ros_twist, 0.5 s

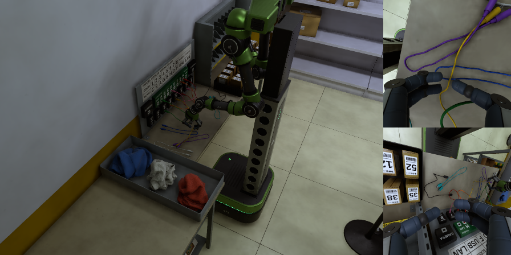R 300 -322 314, 10 46 -88, -24 87 43, 22, tips 0 -20 129, 12 19 131, -12 19 131. L 318 224 59, -3 -3 -100, 95 31 -4, 15, tips 0 16 129, 12 -16 130, -12 -16 130. Base. Camera -432 1627 1490, 35 -66 -67, -88 -48 1

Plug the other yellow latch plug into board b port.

right_twist: {linear: {x: 0.000, y: 0.000, z: 0.000}, angular: {x: 0.00, y: 0.00, z: 0.00}}
right_gripper: {position: 0.023}
right_thumb: {thumb_x: 0.000, thumb_y: 0.000, thumb_z: 0.000}
right_index: {index_x: 0.000, index_y: 0.000, index_z: 0.000}
right_middle: {middle_x: 0.000, middle_y: 0.000, middle_z: 0.000}
left_twist: {linear: {x: 0.002, y: -0.002, z: -0.011}, angular: {x: 0.00, y: 0.00, z: 0.00}}
left_gripper: {position: 0.015}
left_thumb: {thumb_x: 0.000, thumb_y: 0.008, thumb_z: 0.004}
left_index: {index_x: 0.000, index_y: -0.004, index_z: 0.004}
left_middle: {middle_x: 0.000, middle_y: -0.004, middle_z: 0.004}
cmd_vel: {linear: {x: 0.000, y: 0.000}, angular: {z: 0.000}}
